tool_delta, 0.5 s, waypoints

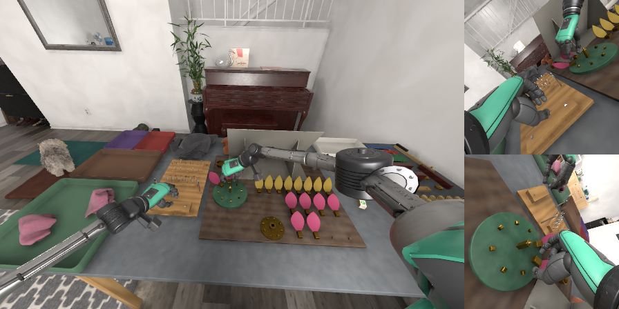R -5 542 522, -6 96 27, -99 -2 -14, 18, tips 15 23 124, 16 70 125, 7 43 72, -10 40 64, -22 40 57. L -227 511 386, 14 91 39, -31 42 -85, 15, tips 15 -31 125, 21 -62 126, 4 -62 126, -12 -62 122, -28 -65 109. Base. Camera 591, 1 60 80, 100 -2 0

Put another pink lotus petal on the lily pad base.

R510472424501501501501t500500500i500500500m500500501r500500502l501500502 L500500500500500500499t500500500i500500500m500500500 B500500500
